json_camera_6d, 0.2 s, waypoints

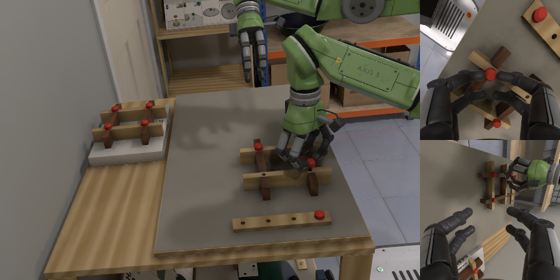R 113 -173 1051, 8 97 -22, -8 -22 -97, 57, tips 18 -37 146, 18 37 146, -18 37 147, -18 -37 147. L 205 46 909, 11 84 53, -79 40 -47, 16, tips 18 17 131, 18 -15 131, -18 -12 130, -18 12 130. Base. Camera 606, -11 -84 -53
{"right": {"position": [0.113, -0.173, 1.051], "rotation": [0.994, -0.098, -0.056, -0.076, -0.217, -0.973], "gripper": 0.057, "thumb": [0.018, -0.037, 0.146], "index": [0.018, 0.037, 0.146], "middle": [-0.018, 0.037, 0.147], "ring": [-0.018, -0.037, 0.147]}, "left": {"position": [0.205, 0.046, 0.909], "rotation": [0.608, 0.366, -0.704, -0.786, 0.400, -0.471], "gripper": 0.016, "thumb": [0.018, 0.017, 0.131], "index": [0.018, -0.015, 0.131], "middle": [-0.018, -0.012, 0.130], "ring": [-0.018, 0.012, 0.130]}, "base": [0.000, 0.000, 0.000]}

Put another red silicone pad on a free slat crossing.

{"right": {"position": [0.113, -0.173, 1.051], "rotation": [0.994, -0.098, -0.056, -0.076, -0.217, -0.973], "gripper": 0.058, "thumb": [0.018, -0.037, 0.146], "index": [0.018, 0.037, 0.147], "middle": [-0.018, 0.037, 0.147], "ring": [-0.018, -0.038, 0.147]}, "left": {"position": [0.205, 0.050, 0.912], "rotation": [0.608, 0.366, -0.705, -0.787, 0.400, -0.471], "gripper": 0.012, "thumb": [0.018, 0.016, 0.131], "index": [0.018, -0.013, 0.130], "middle": [-0.018, -0.013, 0.130], "ring": [-0.018, 0.013, 0.130]}, "base": [0.000, 0.000, 0.000]}
